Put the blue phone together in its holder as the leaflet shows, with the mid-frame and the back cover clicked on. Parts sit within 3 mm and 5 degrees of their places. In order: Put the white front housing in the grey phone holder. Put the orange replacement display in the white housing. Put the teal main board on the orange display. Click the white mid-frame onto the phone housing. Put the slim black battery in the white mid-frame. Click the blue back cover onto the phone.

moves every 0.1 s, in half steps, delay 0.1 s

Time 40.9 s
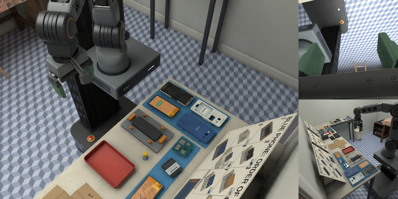C551 R444644379500600500435500424094e456590463

hold
R501504501
R506508503
R511516506
R516524510
R523534514
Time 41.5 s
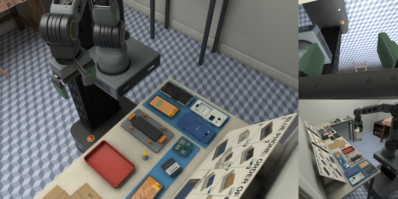C551 R446647380500600500435500424094e456590464

R530542518
R534548522
R536552527
R537554528
R540556528
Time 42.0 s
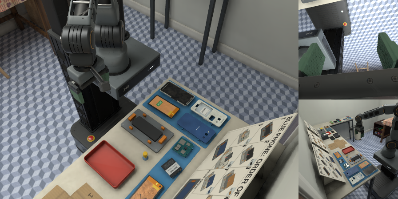C551 R455660386499600500435499424094e457590468

R541560527
R540564528
R538560527
R538558524
R536554524
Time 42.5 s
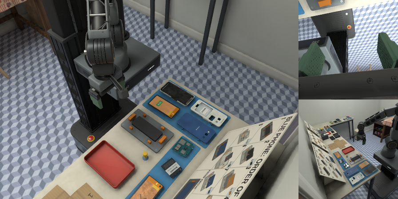C551 R466676393499600500435499424094e457590469

R533552524
R527544521
R523534517
R517524514
R511514508
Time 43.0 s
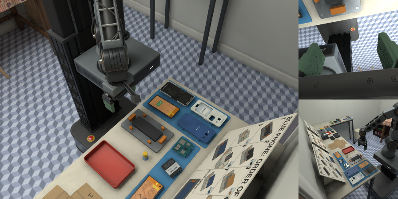C551 R473687398499600500435499424094e458590467

R504506504
R503502500
hold
hold
R500500500
R506502506
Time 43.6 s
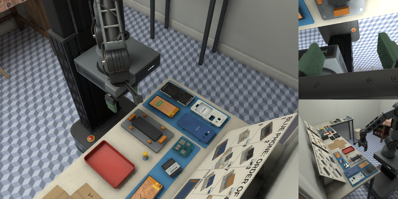C551 R474688399500600500435500424094e458590466

R514504511
R526508520
R534510528
R544514535
R550516538500500500497
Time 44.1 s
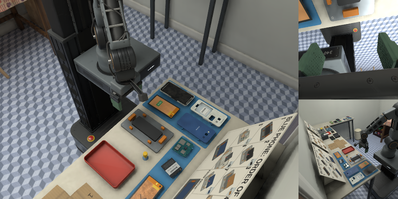C551 R480690404499600500435499424094e458590468

R551516542
R550516541501500499496
R544516538
R538514532
R530510524
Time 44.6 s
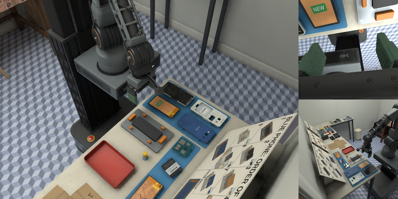C551 R493695414499600500435499424090e459590468

R521506515
R510502507
hold
hold
R507502504
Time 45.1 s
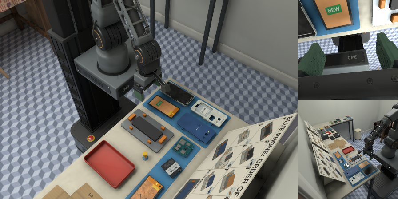C551 R497696417500600500435500424090e459590468

R517504511500500500497
R528506520
R537510525
R543512531
R548512536
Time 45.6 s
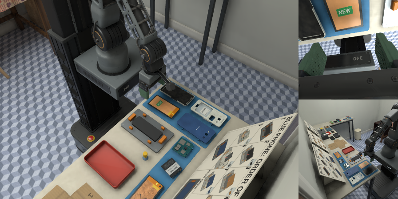C551 R504697421499600500435499424087e462590466

R550512538
R551516536
R547514535
R540512531500500500497
R530506521
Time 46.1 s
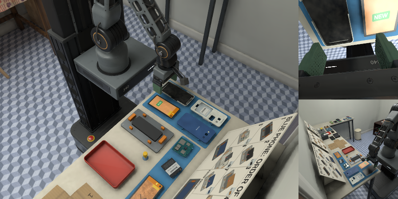C551 R515701430499600500435499424087e467591464

R518504513
R510502507
hold
hold
hold
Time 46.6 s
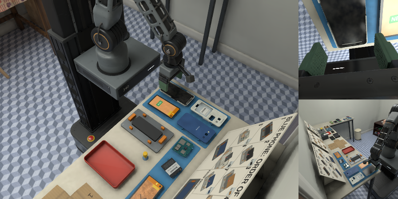C551 R520702433499600500435499424084e470591463

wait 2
R504500493
R510504487
R517512483
R521520479500498500500
R521524479
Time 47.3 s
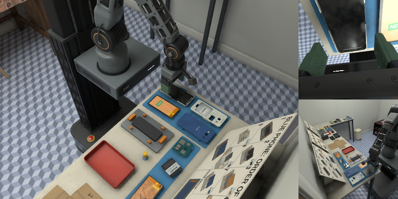C551 R523704430499600500435499424084e474592460

R517526483
R511522491
R507518496
hold
R501502499
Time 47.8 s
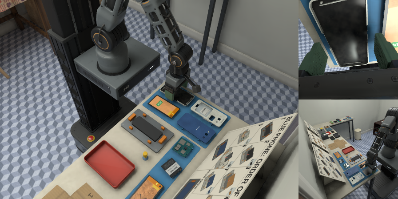C551 R526709427499600500435499424084e480594456

hold
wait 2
R500504500
R500508500
R500508500
R500508500
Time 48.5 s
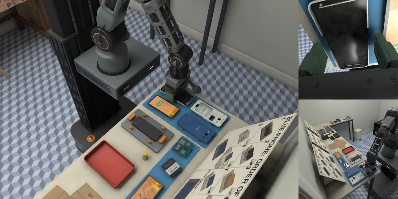C551 R526711427499600500435499424084e481595456

R499508499
R499506499
hold
hold
R500500500500498500496
hold
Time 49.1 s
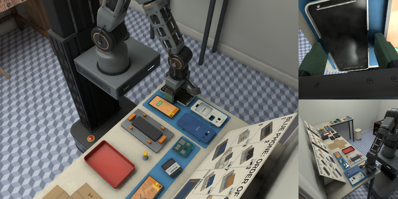C551 R526712427499600500435499424084e482595455

hold
hold
R500500500500500500496
hold
R500500500500500500496
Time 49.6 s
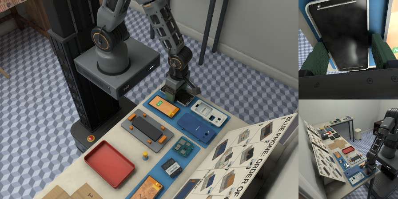C551 R526712427499600500436499423076e482595455

hold
R500500500500500500496
hold
R500500500500500500496
hold
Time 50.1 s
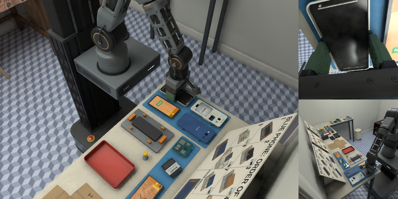C551 R526712427499600500436499423068e482595455

R500500500500500500496
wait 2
R500494500
R500488500
R499476499500500500505
R499468496
R491470489
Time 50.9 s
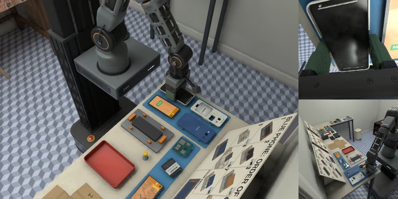C551 R526708427499600500436499423067e479594457

R486478477
R474484461500502500500
R463488447
R457492435
R457496432
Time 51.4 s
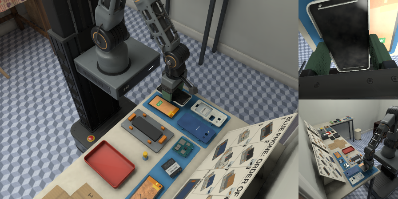C551 R519703417500600500435500424067e474593456

R456500434
R454502435
R456502437500502500500
R457502438
R457504441499502501500
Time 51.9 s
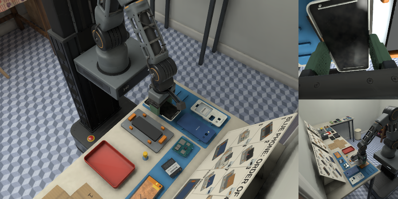C551 R507703400500600501435501424067e472594449

R460504447
R464504454
R469506458
R474512463
R480516472
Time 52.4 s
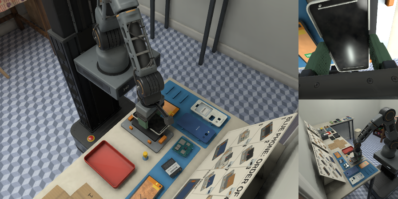C551 R497704387500600500434500425067e471597441

R487512482
R491508489
hold
hold
hold
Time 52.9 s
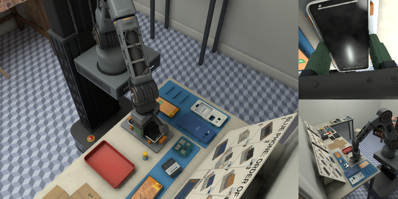C551 R495707383499600500434499425067e471598439

R501500501
R501502501
R501504501
R501506501
hold
R500502500
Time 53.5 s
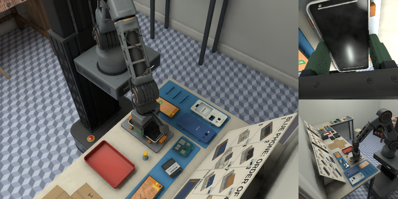C551 R495708384499600500434500425067e471598438

R500502500
hold
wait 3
R500502500
R500502500500498500500
R500504500
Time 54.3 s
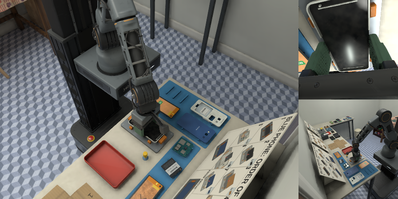C551 R495709384499600500434500424067e471598438

hold
R500504500
R500504500
R500506500
R500500500
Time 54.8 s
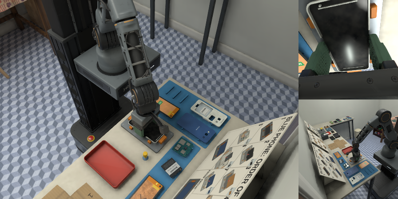C551 R495709384499600500435499424067e471599438

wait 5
R500500500500500500514
R500500500500500500510
hold
hold
hold
hold
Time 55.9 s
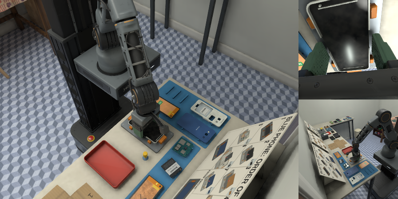C551 R495709384499600500435499424077e471598438

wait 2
R500490500
R500482503
R506478511
R514480523
R526486539500498500500
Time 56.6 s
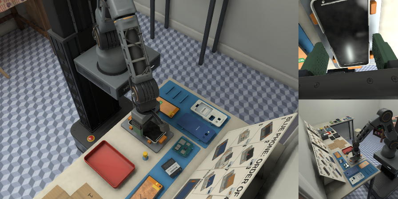C551 R496706385499600500435499424077e471597442

R536492555
R542500563500498500500
R542502563
R539504558501498499500
R536508552501496499500
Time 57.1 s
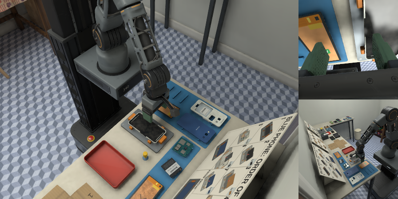C551 R506705400499600499436499423077e472594450

R533516544
R526522534
R517520522
R509516514
hold
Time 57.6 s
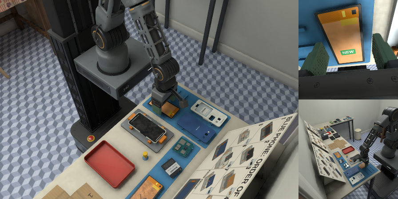C551 R512709409499600500437499422077e475595450

R501502501
hold
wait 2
R499504499
R499508499
R500508500
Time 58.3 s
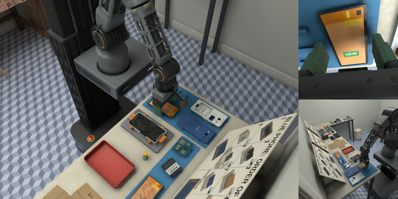C551 R513710410500600500437500422077e476595450

R500506500
R500506500
R499506499
hold
hold
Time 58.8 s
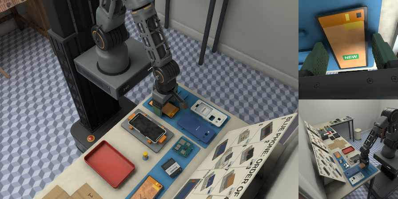C551 R513712410500600500437500422077e477596449

hold
R500500500500500500496
hold
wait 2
R500500500500500500496
hold
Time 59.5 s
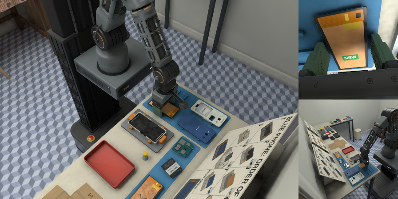C551 R513712410500600500437500422070e477596449

R500500500500500500496
hold
R500500500500500500496
hold
R500500500500500500496
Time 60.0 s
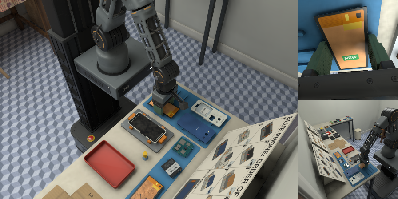C551 R513712410500600500437500422063e477596449

hold
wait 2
R499492501
R497484500
R499476499
R497472492
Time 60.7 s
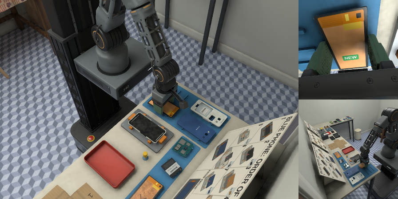C551 R512710410500600500437500422063e475595450

R488472477
R478478462500502500500
R471484449
R466492444
R466496441499502501500
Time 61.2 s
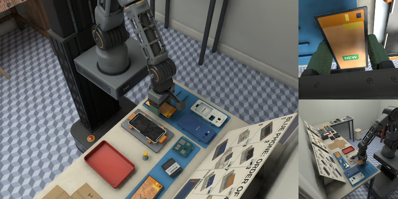C551 R507704401500600500437500423063e472594449

R467500442
R468502447500502500500
R471502452500502500500
R474506461
R480510469499502501500
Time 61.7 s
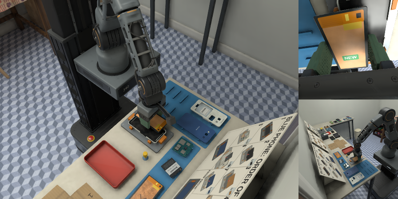C551 R499704387500600500435500424063e471597442

R488510477
R493510487
R496506493
hold
hold
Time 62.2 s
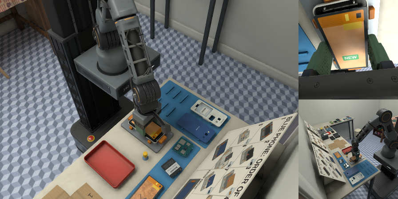C551 R496706383499600500435499424063e471598439

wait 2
R500502500
hold
R499502501
hold
R500502500
